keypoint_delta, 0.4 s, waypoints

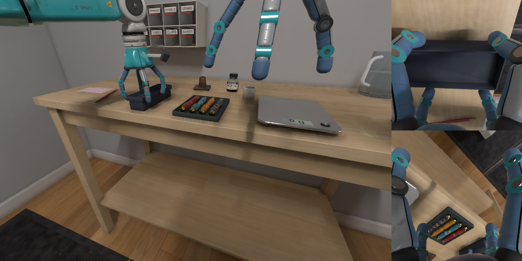R 89 22 239, 0 100 0, -94 0 34, 126, tips 0 -73 123, 72 0 123, 0 72 123, -72 0 123. L -158 135 501, 3 100 5, 42 3 -91, 96, tips 0 55 124, 55 0 123, 0 -55 123, -55 0 123. Head 20 28. Camera 176, 0 47 88, 100 0 0

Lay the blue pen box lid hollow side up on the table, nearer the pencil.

R500500500500500500500500500 L499502498500500506502500497t500500500i500500500m500500500r500500500 E499500
